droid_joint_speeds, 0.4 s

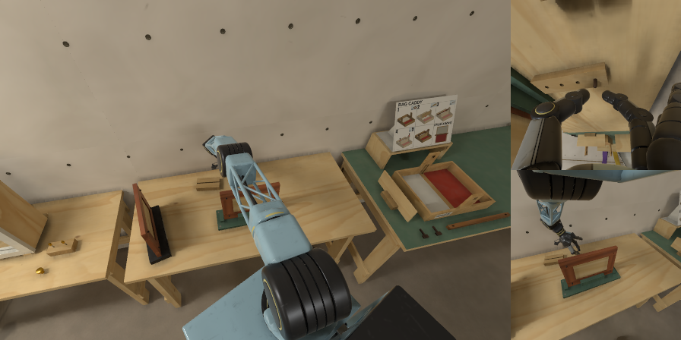R joints 16 97 7 32 -35 69 44, 825 -313 70, -31 -35 -89, 74 -67 0, 21, tips 0 -23 176, 30 125 157, 0 21 178, -30 125 157. Torso joints 848. Camera 4 157 1178, 54 -39 -74, -59 -81 0

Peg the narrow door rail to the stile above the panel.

[0.00, 0.06, 0.00, -0.07, 0.01, 0.01, -0.01, 0.86, 0.000, 0.000, 0.000, 0.000, 0.000, 0.000, 0.000, 0.000, 0.000, 0.000, 0.000, 0.000, 0.000]
